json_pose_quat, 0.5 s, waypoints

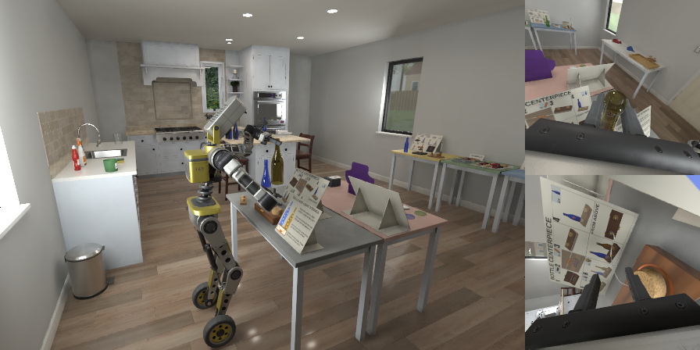R 439 -99 146, 85 20 -48, -33 -51 -79, 45. L 433 -88 522, 72 -60 -34, -64 -77 -1, 28. Base. Camera -366 -1578 777, 40 88 -26, 91 -42 0
{"right": {"position": [0.439, -0.099, 0.146], "rotation": [0.322, -0.775, 0.376, -0.394], "gripper": 0.045}, "left": {"position": [0.433, -0.088, 0.522], "rotation": [0.193, 0.770, -0.281, 0.539], "gripper": 0.028}, "base": [0.000, 0.000, 0.000]}

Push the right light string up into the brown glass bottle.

{"right": {"position": [0.480, -0.090, 0.122], "gripper": 0.018}, "left": {"position": [0.432, -0.088, 0.523], "rotation": [0.194, 0.769, -0.281, 0.540], "gripper": 0.001}}
